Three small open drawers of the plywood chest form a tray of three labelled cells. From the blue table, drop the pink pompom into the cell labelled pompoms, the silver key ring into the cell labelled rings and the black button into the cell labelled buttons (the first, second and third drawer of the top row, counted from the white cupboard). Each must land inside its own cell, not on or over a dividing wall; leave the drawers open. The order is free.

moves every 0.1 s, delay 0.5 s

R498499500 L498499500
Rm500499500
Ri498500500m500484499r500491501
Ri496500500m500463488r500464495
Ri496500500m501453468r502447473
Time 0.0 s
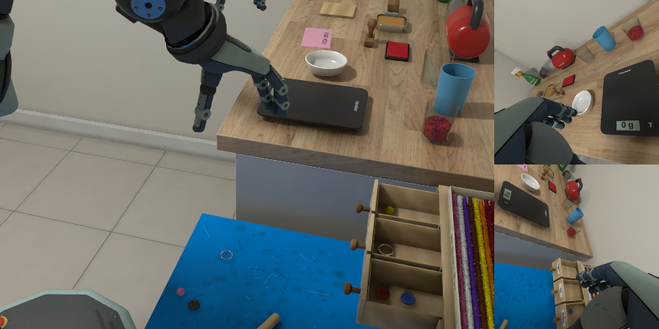C538 R499583381500600500587500550081t513490603i518589604m503589605r489590602e440509407 L498593490499600500414499449081t513510603i518411604m503411605r489410602e415531500

Ri497500500m502465463r502457456
Rm501485473r502481464
Rr501496482
Rm500499495r500499494
Rm500500496r500500495
R499506503500501500500t500503501i500497501
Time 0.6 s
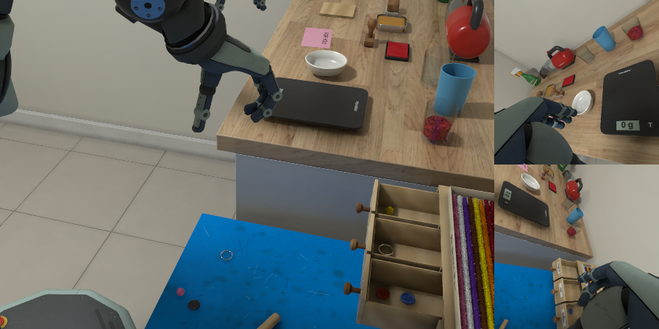C538 R499583380500600500587500550064t513490603i514589604m504544584r490543587e440509407 L498593489499600500414499449081t513510603i518411604m503411605r489410602e415531499

R499515507500502500500t500507501i500493501
R500528512500504500500t500509499i500491498
R501540516500505500500t500510494i500490493
R501547518500506499500t500511489i500491489
R500549518499507499500t500511488i500491489
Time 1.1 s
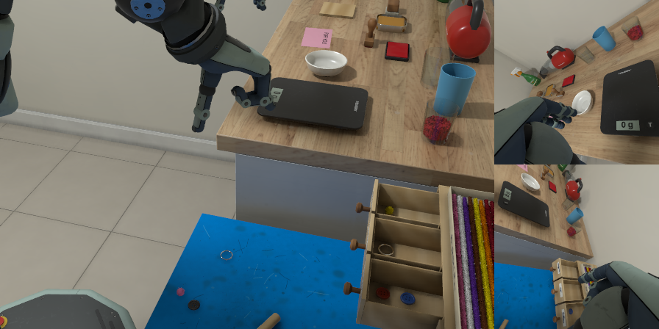C538 R499583380500600500587500550061t513489603i513589604m505537563r491533557e440509407 L498593489499600500414499449081t513510603i518411604m503411605r489410602e415531499

R499550518499508500500t500510491i500491493e528525520
R498550519500508500500t501510496i501490497e529529520
R497551519500508500500t500501500i500498499e529532519
R497551519500507500500t501512497i502488496m501500498r500500498
R496551519500506499500t500501499i500498500m501500500r500501500
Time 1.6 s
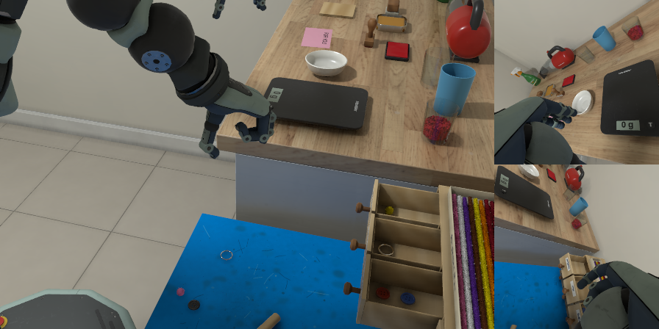C538 R500603388500600500591499542037t513505597i513572596m505537562r491533556e447514412 L498593490499600500414499449081t513510603i518411604m503411605r489410602e415531499

R494550519500506499500t500502500i500499501
R493549519499506500500t500503500i500496500m500499500r501500500
R492550519499506500500t501512497i502487495m500500497r500500497e507550536
R491550519500507499500t500499500i500502500m500500501r500499500e500551538
R490550518500507499500i499507502r500500501e495542532
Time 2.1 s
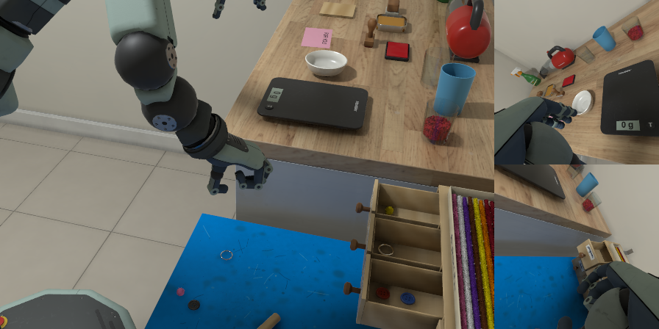C538 R500630398500600500595500530017t514518590i514559590m505537561r491534555e462529422 L498593489499600500414499449081t513510603i518411604m503411605r489410602e415531499

R491549518499507500500m500500502e497530518
R492546519500506500500e503523505
R494539517500505499500e508520496
R496528513499504499500e506518496
R498516508e502512500
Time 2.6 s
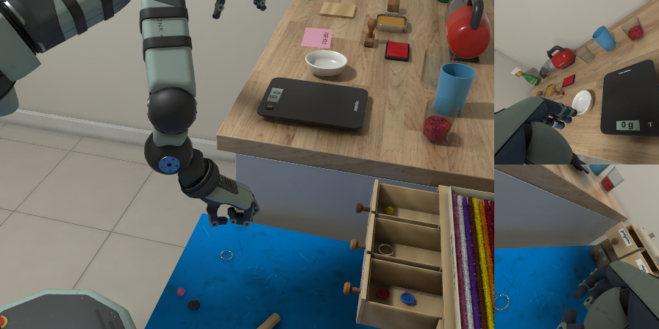C538 R497658408500600500598500518011t514523590i515555590m506537561r492534554e468553437 L498593490499600500414499449081t513510603i518411604m503411605r489410602e415531499

Re499507502
hold
hold
hold
hold
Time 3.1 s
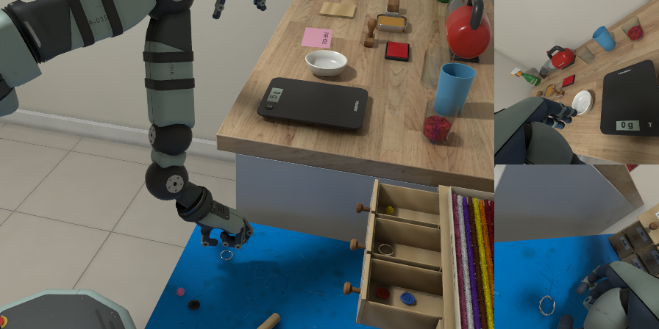C538 R494679417500600500600500510019t514518591i514561591m506537562r492534555e470566440 L498593489499600500414499449081t513510603i518411604m503411605r489410602e415531499

R499499500
hold
R498498500
hold
R499499500
hold
R499501500
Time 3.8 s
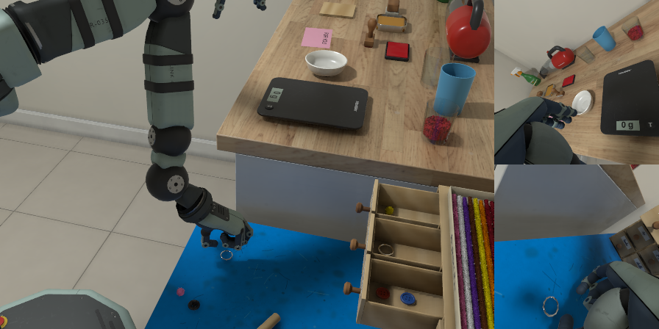C538 R494679417500600499600500509019t514518591i514561591m506537562r492534555e469567440 L498593489499600500414499449081t513510603i518411604m503411605r489410602e415531499

R499508502501501500500
R500515503
R501517503
R500515502
R499512501
R499509501
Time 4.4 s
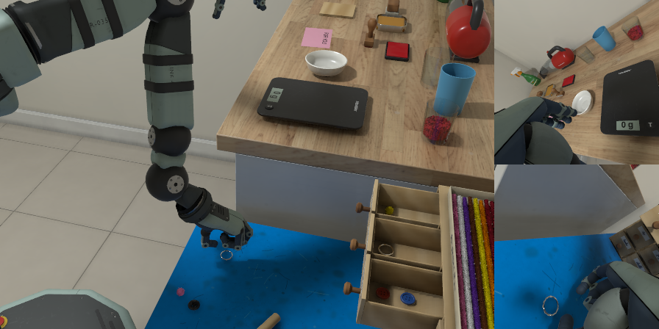C538 R494680417500600500600500509019t514518591i514561591m506537562r492534555e470567440 L498593489499600500414499449081t513510603i518411604m503411605r489410602e415531499

R499505500
hold
hold
Rt501502500i500499501
Rt501505500i500496501
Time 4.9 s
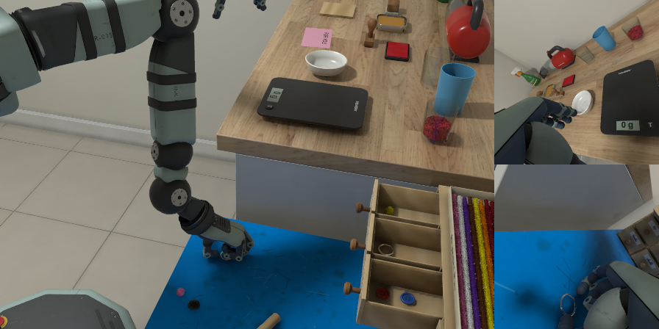C538 R494688418500600500600500508019t514518591i514561591m506537562r492534555e471575439 L498593489499600500414499449081t513510603i518411604m503411605r489410602e415531499

hold
Ri500496501
Rt500502500i500496501
Rt500498500i500500501
Rt500500499i501497499m500500499
Rt500502499m500500498r500500498
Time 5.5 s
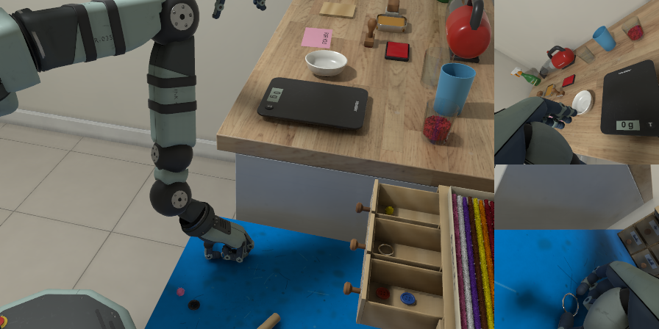C538 R494689418500600500600500509015t514520591i514559591m506537562r492534555e471576439 L498593490499600500414499449081t513510603i518411604m503411605r489410602e415531499

Rt500503499i501496499m500500497
Rt500503499r500500497
Rt500503499m500500498
Rm500500498
hold
hold
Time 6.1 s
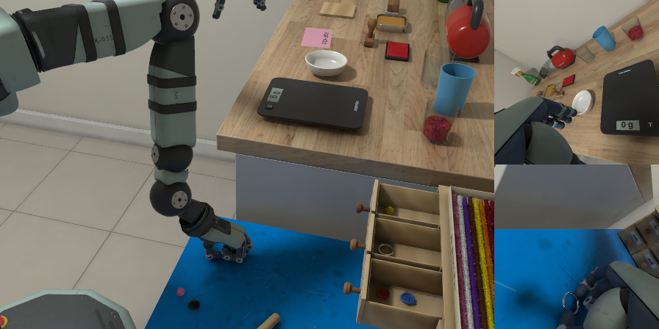C538 R494689418500600500600500508012t514522590i515556591m506537560r492534553e471576439 L498593489499600500414499449081t513510603i518411604m503411605r489410602e415531499

R498497501
R499494501
R499491500t500504499i500495499r500501499
R500489499i500494498m500500499
R502487499m500500498r500500498
R504486498i501495499m500500498r500500498
R506483497i501495498m500500498
R508480496m500501498r500501498
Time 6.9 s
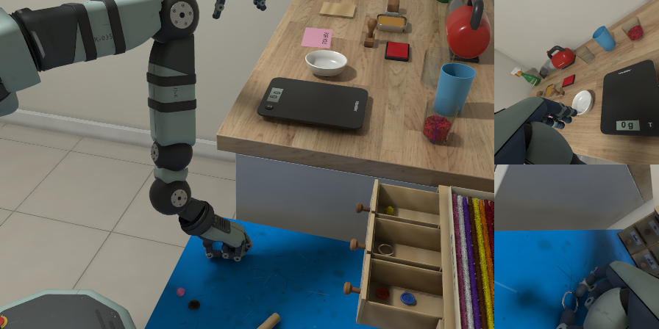C538 R494688419500600500600500508011t514522590i515556591m506537558r492534552e471575439 L498593489499600500414499449081t513510603i518411604m503411605r489410602e415531499

R507481496
R506486497
R502492499
hold
R499499500
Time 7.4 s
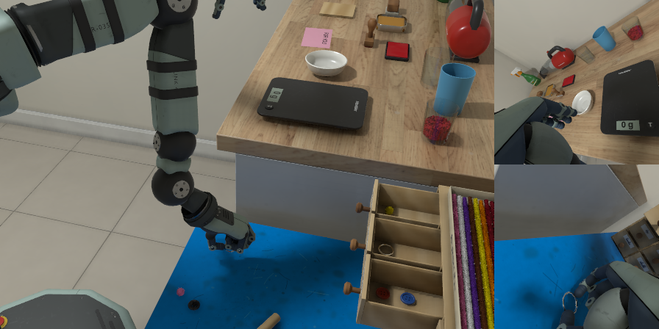C538 R496681417500600500600500509011t514522591i514555592m506537556r492535549e471568439 L498593489499600500414499449081t513510603i518411604m503411605r489410602e415531499

hold
R500499500
R502496499
R506492497
R511488494500501500500
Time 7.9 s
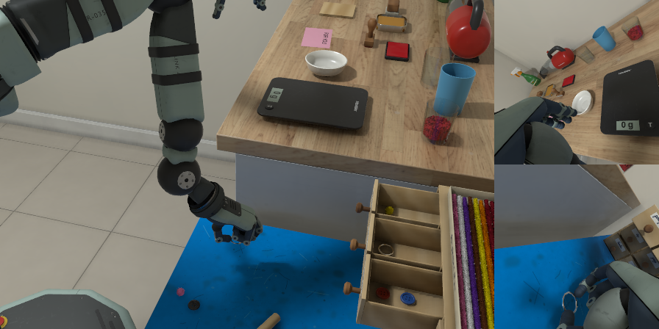C538 R499675416500600500600500509012t514522591i515555592m506538554r492536548e471563437 L498593489499600500414499449081t513510603i518411604m503411605r489410602e415531499

R516484491500502499500e501488494
R522479489500502499500e501485491
R527474487500502499500
R531470485500502499500
R533468484500503499500
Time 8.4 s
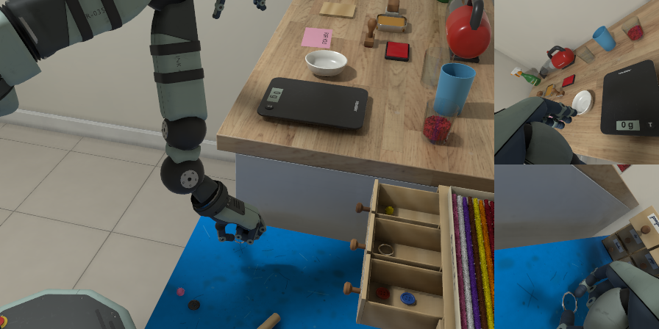C538 R501673415500600500600500508012t514522591i515555592m506538554r492536548e471561437 L498593490499600500414499449081t513510603i518411604m503411605r489410602e415531499

R535467483500503499500
R535467482500503499500
R535467483500502498500
R536468482500503498500
R537471482500503498500
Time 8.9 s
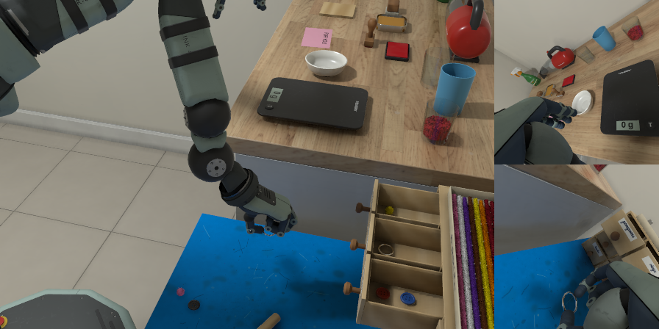C538 R515661408502600500600498504012t514522591i515555592m506538554r492536548e472552430 L498593489499600500414499449081t513510603i518411604m503411605r489410602e415531499

R540474480500503498500
R542479479500503499500
R542486479500503499500
R539493480
R536497482500502498500
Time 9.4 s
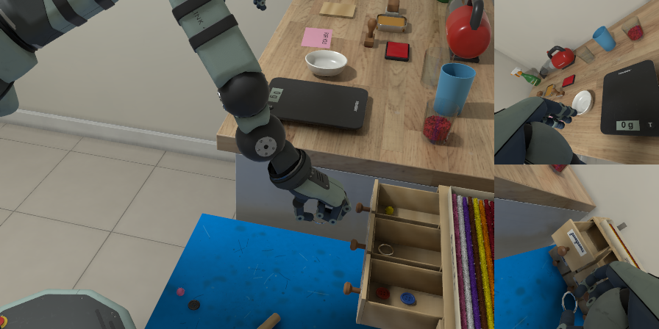C538 R535644399504600500600496499012t514522591i515555592m506538554r492536548e472543420 L498593489499600500414499449081t513510603i518411604m503411605r489410602e415531499

R529502486500502498500
R522505490
R513506494
R507506497
R502504500
